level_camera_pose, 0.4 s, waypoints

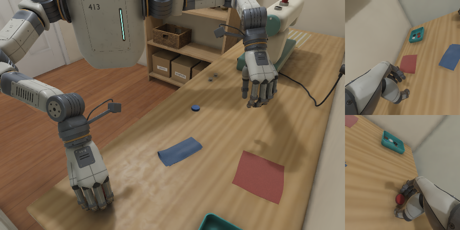R -164 492 307, 0 100 0, 50 0 -87, 46, tips 15 15 124, 21 76 125, 4 76 125, -12 77 122, -27 79 109. L 228 373 537, -1 100 0, -17 0 99, 28, tips 16 -25 124, 21 -68 125, 4 -68 125, -12 -69 121, -28 -71 110. Camera 506, 1 63 78, 100 -1 0
R459623327500600500550500413046t500500500i500500500m500500500r500500500l500500500 L557593384499600500483500599028t500500500i500500500m500500500r500500500l500500500

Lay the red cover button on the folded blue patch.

R459624327500600500549500413035t500503500i500494500m500492500r500492500l500494500 L557593384499600500482500598029t499501500i500499500
